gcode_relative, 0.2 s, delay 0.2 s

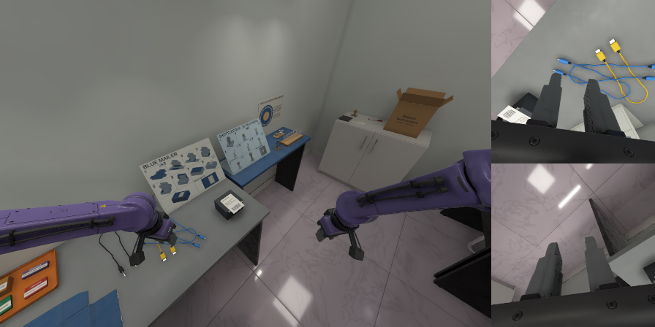R 427 -274 242, 17 3 -99, -18 98 0, 30. L 415 263 241, 16 -3 -99, 16 99 -1, 29. Base. Head 0 38. Camera 136 -1 787, 79 0 -62, 0 -100 0

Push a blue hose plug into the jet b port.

T2 G91 G1 X0.4 Y0.5 Z0.0
M100 (base) 35.6 2.1 7.2
